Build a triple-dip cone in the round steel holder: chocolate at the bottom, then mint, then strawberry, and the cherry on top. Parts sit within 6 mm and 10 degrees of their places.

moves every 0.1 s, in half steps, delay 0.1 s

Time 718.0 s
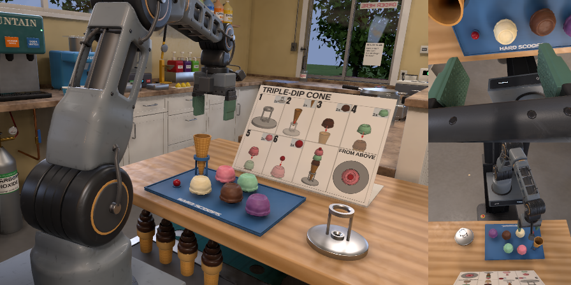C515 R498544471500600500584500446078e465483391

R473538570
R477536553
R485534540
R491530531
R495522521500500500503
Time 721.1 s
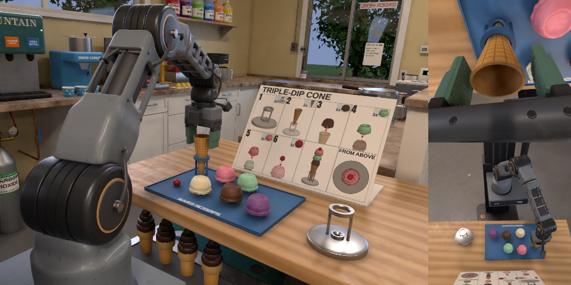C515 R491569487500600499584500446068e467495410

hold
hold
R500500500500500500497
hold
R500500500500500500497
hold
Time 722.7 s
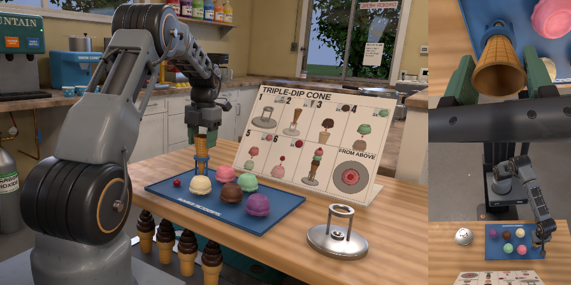C515 R491569487500600500584500446052e467495410

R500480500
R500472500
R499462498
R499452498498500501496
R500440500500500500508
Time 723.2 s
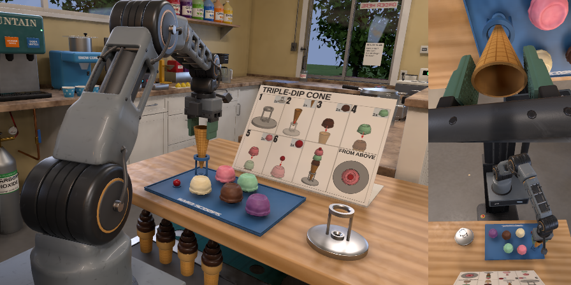C515 R491561487500600500584500446053e467494408

R500432500
R505428496
R511432489
R527452469498500501508
R541472450
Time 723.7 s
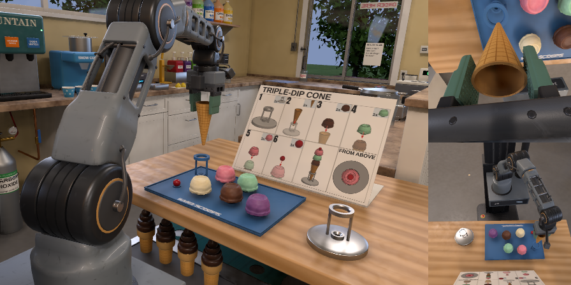C515 R493543486500600500584500446052e466491405

R549488443
R553498442
R553504443
R555502443
R553500442
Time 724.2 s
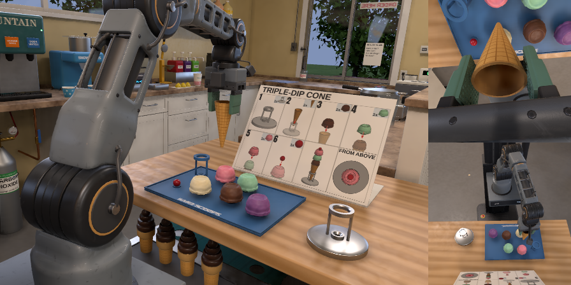C515 R507541470500600500584500446052e469486395

R553500442
R553500442
R553498442
R551498442
R549500443
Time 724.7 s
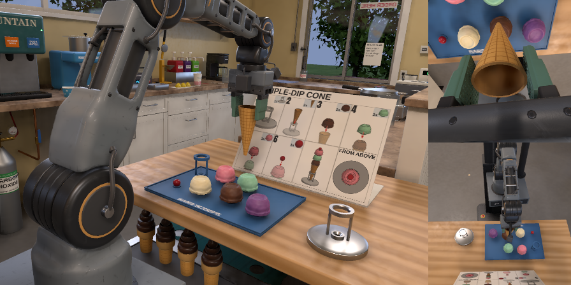C515 R522541454500600500584500446052e471483387

R547502444
R549500443
R550500440
R550502440
R551502442
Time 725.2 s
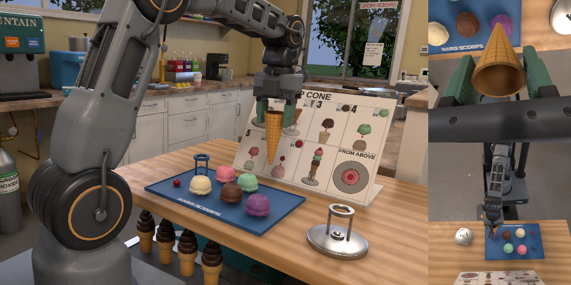C515 R535541438500600500584500446052e473481381

R553500442
R554500439
R554500439
R553500443
R552500446
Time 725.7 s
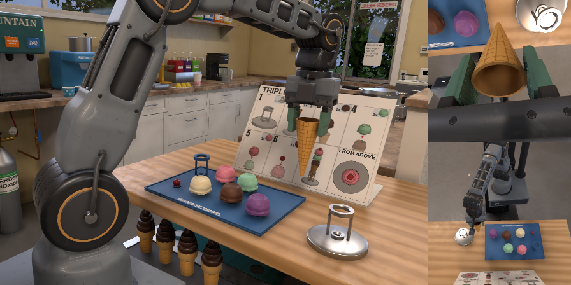C515 R550541421500600500584500446052e478482377

R548500447
R544502447
R540506453
R533512462
R522518474
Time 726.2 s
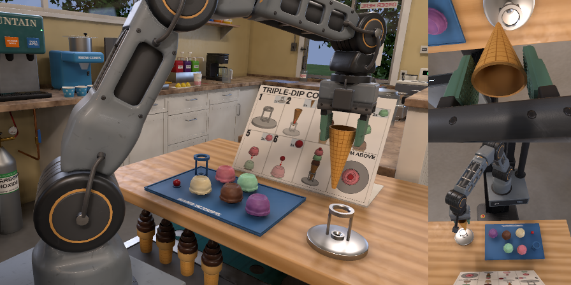C515 R562542407500600500584500446052e484484375

R513520484
R506518493
R503512497
hold
hold
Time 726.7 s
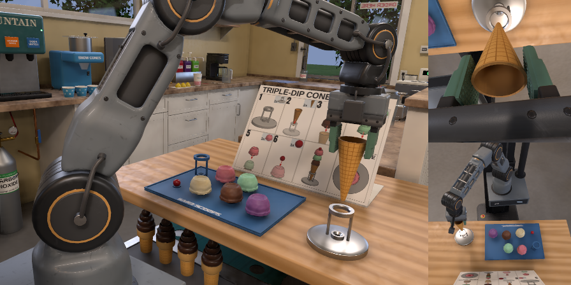C515 R565546404500600500584500446052e486485374

hold
R499502503
R498506501
R499512498
R499518496
R499524496
R501526497
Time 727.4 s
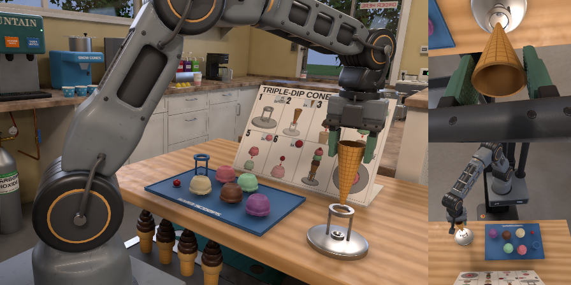C515 R564549404500600500584500446052e486485374

R499528498
R499528498
R500528500
R500528500
R498528501
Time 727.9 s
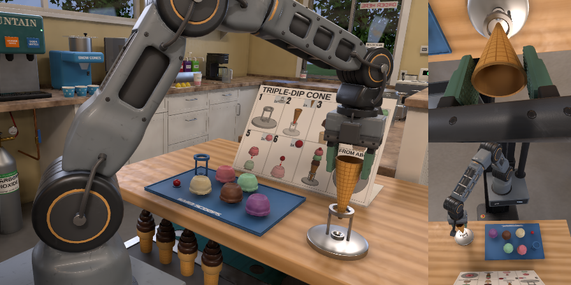C515 R564556403500600500584500446052e488486374

R498526501
R500524500
R500520500
R500512500
R500504500
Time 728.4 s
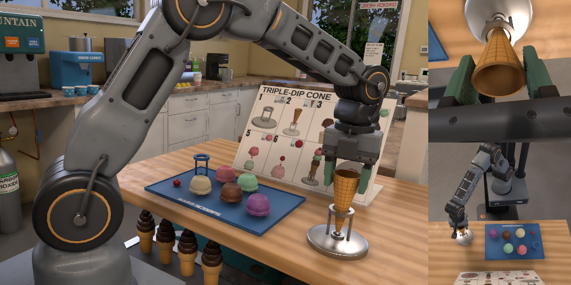C515 R564564403500600500584500446052e489487375

R500502500
hold
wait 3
R500502500
R501504502
hold
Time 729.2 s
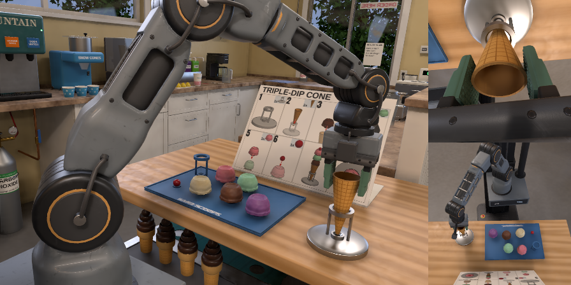C515 R564564403500600500584500446052e489487375

R501502502
R501502502
R501504502
R500504500
hold
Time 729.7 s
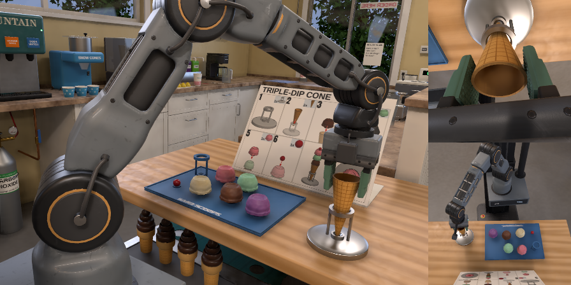C515 R564565404500600500584500446052e490487375

R500502500
R500504500
R500504500
R500504500
hold
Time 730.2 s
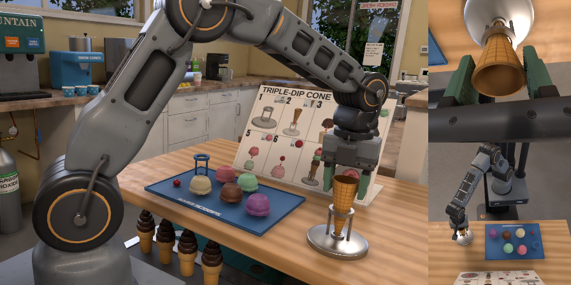C515 R564566404500600500584500446052e490487375

R500502500
R502504499
hold
R500500500
hold
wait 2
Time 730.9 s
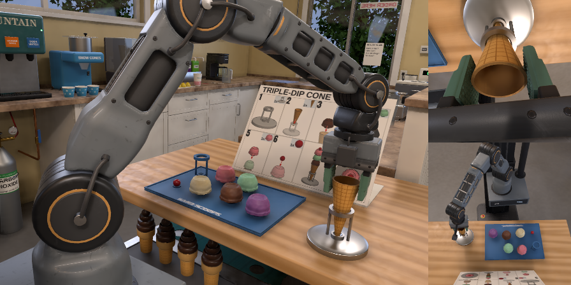C515 R565567404500600500584500446052e490487375

hold
hold
R500500500500500500519
hold
hold
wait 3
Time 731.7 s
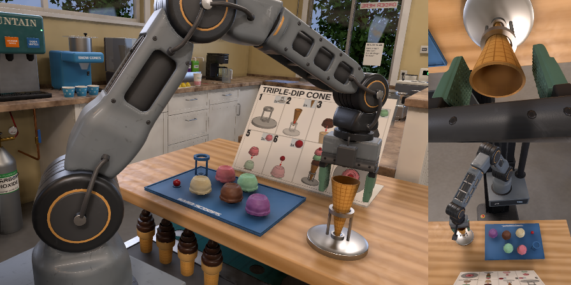C515 R565567404500600500584500446071e490487375

hold
hold
R500494500
R500488500
R502480499
R502472499
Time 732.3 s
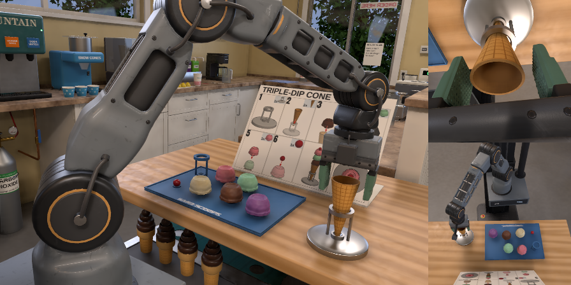C515 R565565404500600500584500446071e490487375

R500460500
R495452504
R479458517
R461470532
R447488541
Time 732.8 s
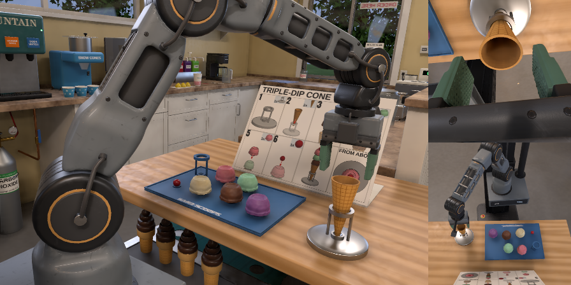C515 R563555405500600500584499446071e486485375

R442504545
R439512547
R439514549
R441514548
R444514549
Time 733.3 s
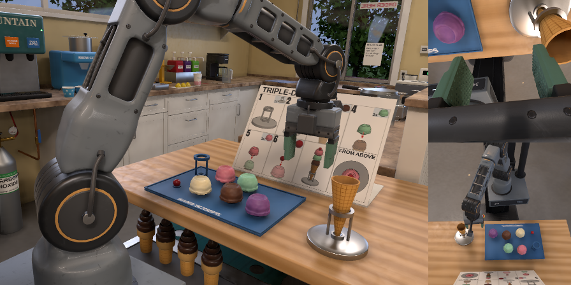C515 R547556418501600499584499446071e477482376

R441512548
R439512547
R439514547
R441518548
R440522546
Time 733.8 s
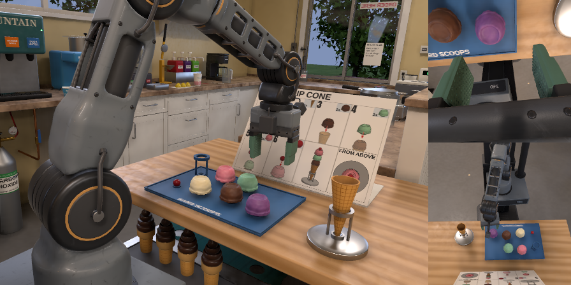C515 R531559431501600499584499446071e471480378

R442528544
R447534540
R453542535
R467546525
R479548517
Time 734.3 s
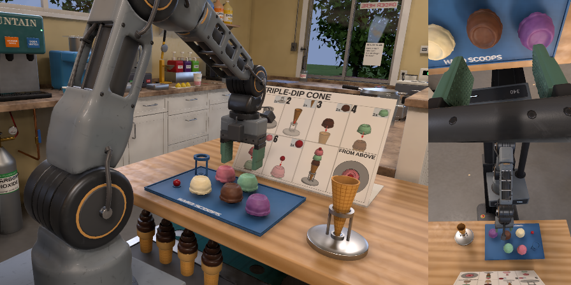C515 R516568442501600499584499446071e469481382

R489540511
R495534504
R498522501
R500512500
R500506500
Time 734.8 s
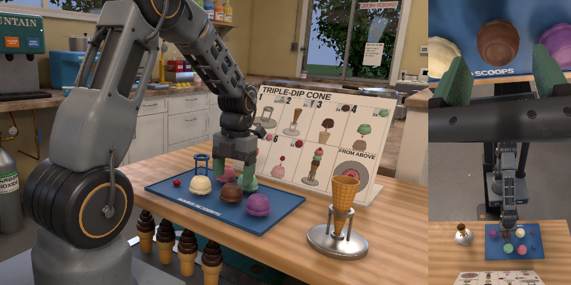C515 R512578445500600499584499446071e471483387

hold
hold
hold
R500502500
R501506502
R501514502
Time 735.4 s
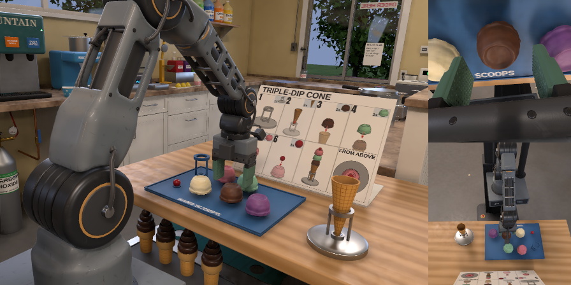C515 R512579445500600500584500446071e471483387

R501520502
R500526500
R500530500
R500530500
R500528500
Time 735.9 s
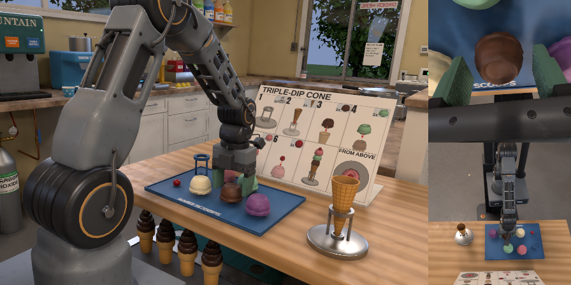C515 R512586445500600499584500446071e473485390

R497524499
R498520501
R498514501
R500508500
hold
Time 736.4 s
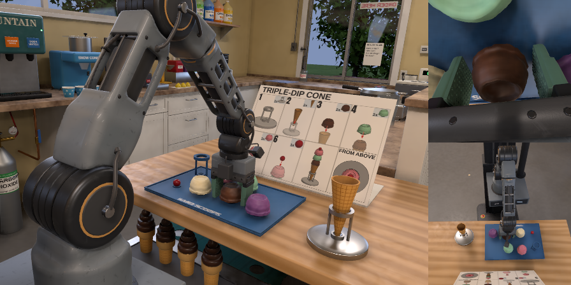C515 R512592445500600499584500446071e475486393

hold
hold
R500500500500500500497
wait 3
R500500500500500500497
hold
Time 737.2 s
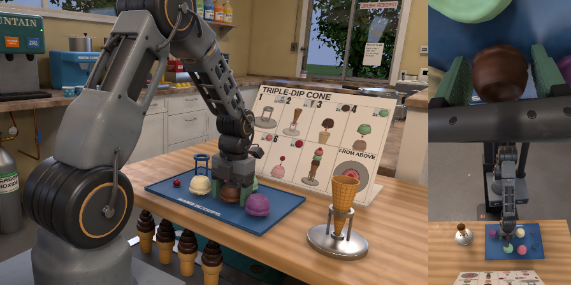C515 R512592445500600500584500446068e475487393

R500500500500500500497
hold
R500500500500500500497
hold
R500500500500500500497
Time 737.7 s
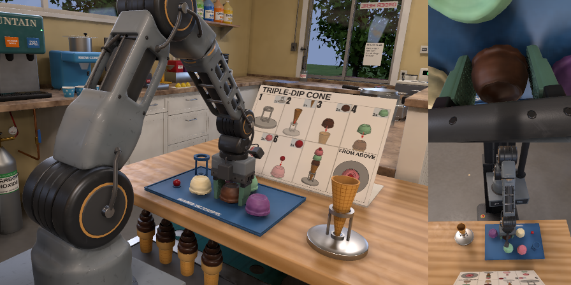C515 R512592445500600500584500446059e475487393

hold
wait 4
R500496500
R500490500
R500482500
R500474500
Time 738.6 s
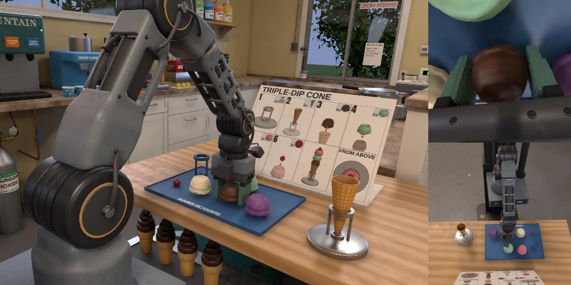C515 R512591445500600499584500446058e475486393

R499464498
R499456498
R503448497
R511442494
R518440487
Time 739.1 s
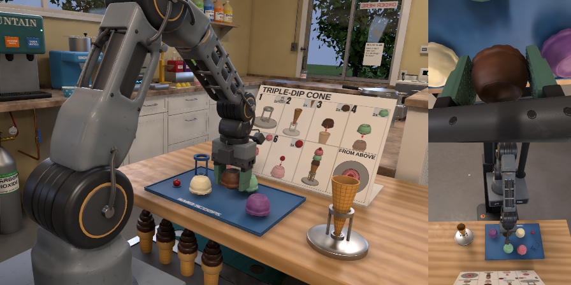C515 R512580445500600500584500446058e471483388

R526440479
R535444474
R541450467
R546458463
R549462460
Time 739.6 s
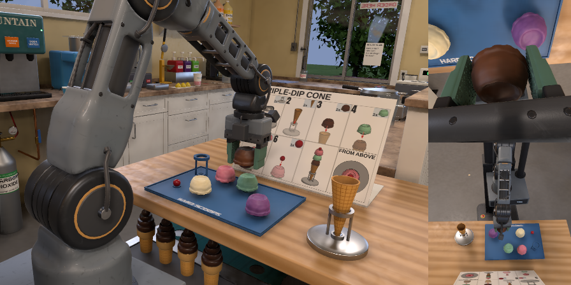C515 R520565439500600500584500446058e469480380

R549464460500500500500
R548464463
R549468460
R551470459
R550472457
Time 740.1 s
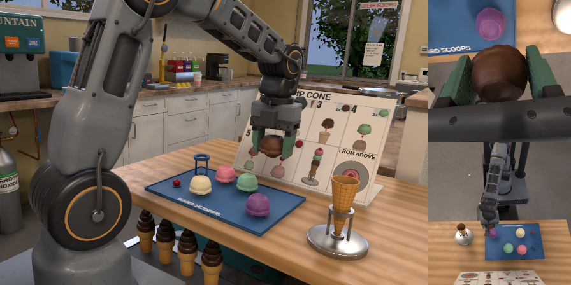C515 R534555428500600500584500446058e471480376

R552476457
R554482456
R556486457
R557492459
R557496459
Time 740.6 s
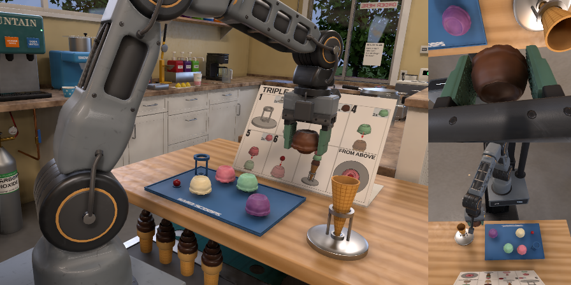C515 R548549416500600500584500446058e476481375

R556500462
R549502464
R538510471
R529518476
R518524485
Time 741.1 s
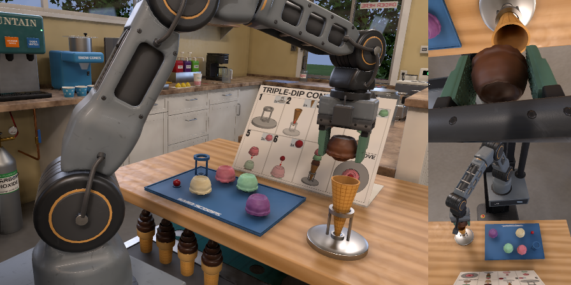C515 R562549406500600500584500446058e485484374

R508526493
R502518499
R501510502
hold
R500502500
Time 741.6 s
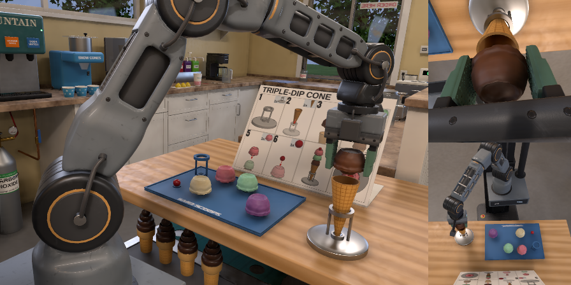C515 R565555404500600500584500446058e488486374

hold
hold
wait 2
R498502501
R499504503
R501506502
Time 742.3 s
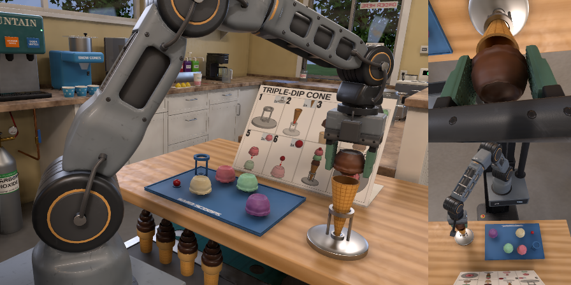C515 R565555404500600500584500446058e488486374

R501510502
R500512500
R500510500
R499510498
R499510498
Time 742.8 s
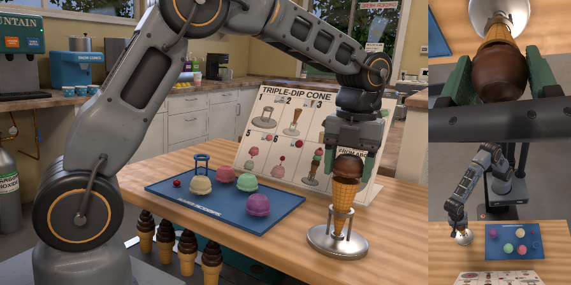C515 R565558404500600500584500446058e488486375

R500508500
R500506500
hold
hold
hold
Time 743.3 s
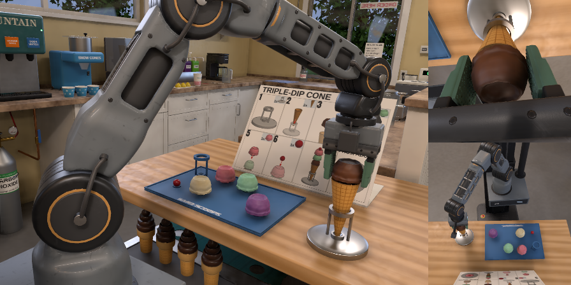C515 R565560404500600500584500446058e489486375

R500500500
R501502502
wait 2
R500502500
hold
R500502500
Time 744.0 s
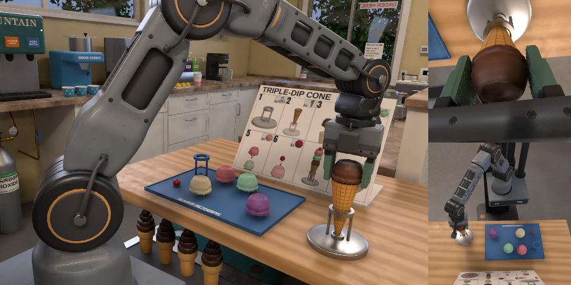C515 R565561404500600500584500446058e489486375

R499502498
R499504498
hold
hold
R498502501
hold
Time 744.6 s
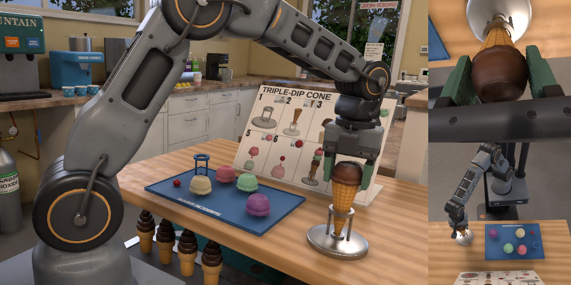C515 R565561404500600500584500446058e489486375

R500500500
hold
hold
hold
hold
hold
R500500500500500500512
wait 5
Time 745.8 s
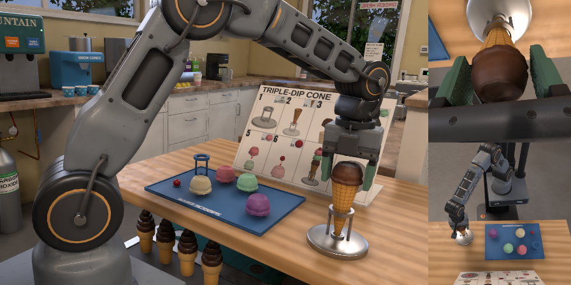C515 R565561404500600500584500446070e489486375

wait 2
R500496500
R501490502
R500480500
R500470500
R499460498
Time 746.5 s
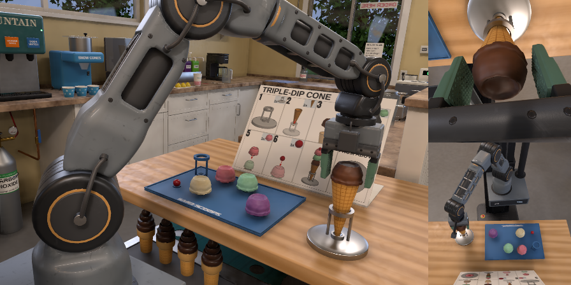C515 R565559404500600500584500446070e488486375

R498454501
R494444507
R488442513
R474464533
R462490553
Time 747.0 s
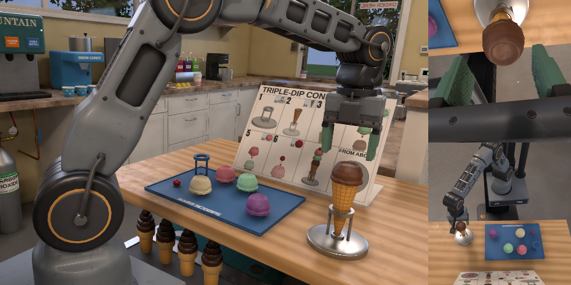C515 R563545406500600500584500446070e485484374

R456508564
R456514564
R458516563
R460514562
R460512562
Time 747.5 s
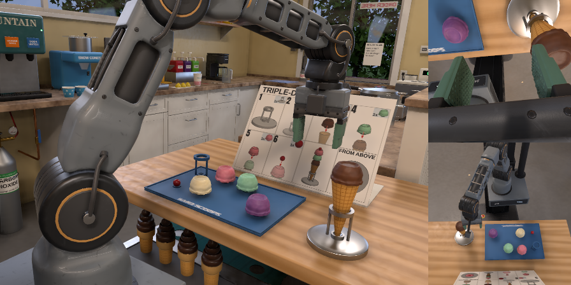C515 R552546422500600500584499446070e480483378

R459512561
R457516561
R457518561
R459524561
R459528561
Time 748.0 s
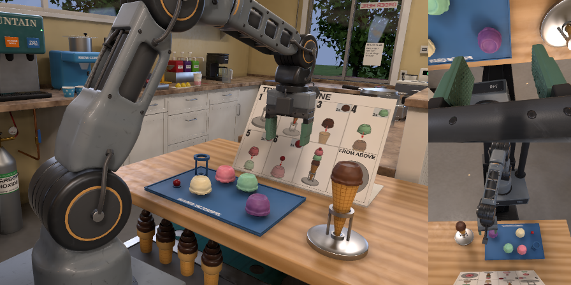C515 R540551439500600499584499446070e478484384

R460532558
R461536555
R463540555
R464544552
R468548546
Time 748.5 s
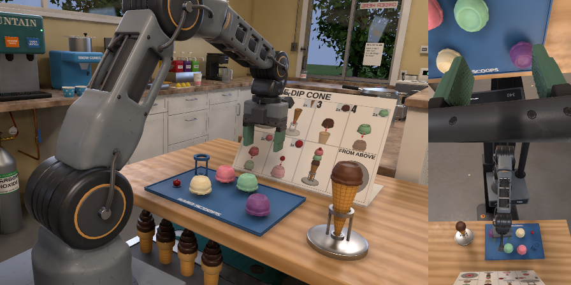C515 R529560455500600499584499446070e478487392

R474550538
R482550526
R490548514
R496540506
R498532501
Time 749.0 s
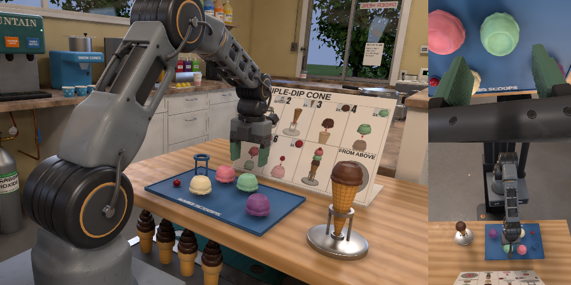C515 R523574464500600500584499446070e479491399

R500522500
R502512499
R501506497
hold
R500500500
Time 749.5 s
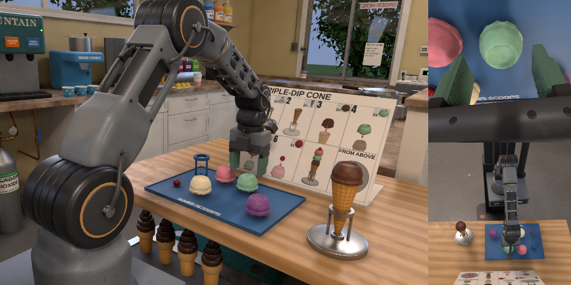C515 R523579464500600500584500446070e480493401

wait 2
R500502500
R502504499
R502510499
R502514499
R502518499
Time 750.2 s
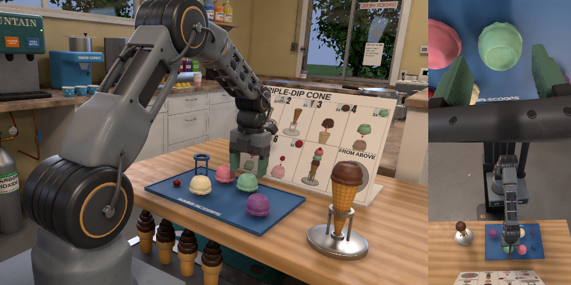C515 R523580464500600500584500446070e480493401

R504520499
R503524501
R501526502
R500526500
R499522498
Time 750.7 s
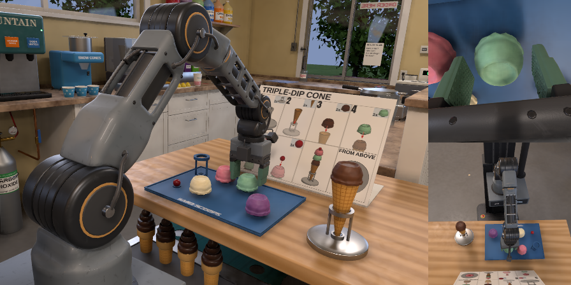C515 R524586464500600500584500446070e482495403

R499518498
R500516500
R501512502
R501506502
hold
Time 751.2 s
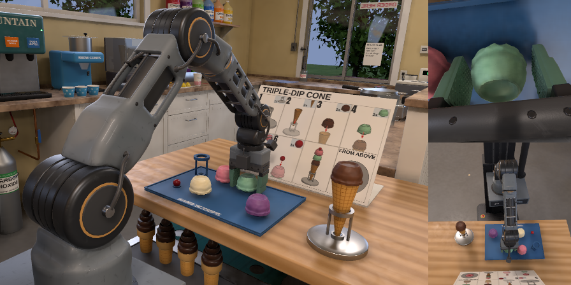C515 R524591464500600500584500446070e483497405

hold
R500500500500500500497
hold
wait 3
R500500500500500500497
hold
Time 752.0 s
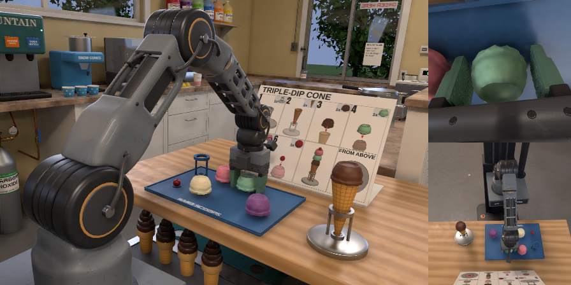C515 R524592464500600500584500446064e483497405

R500500500500500500497
hold
R499500498500500500497
hold
R500500500500500500497
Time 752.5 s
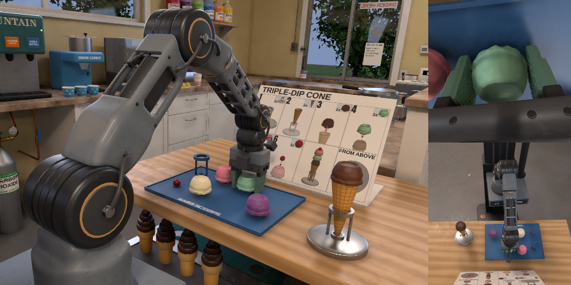C515 R524592464500600500584500446058e483497405

hold
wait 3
R500496500
R500490500
R500482500
R500476500
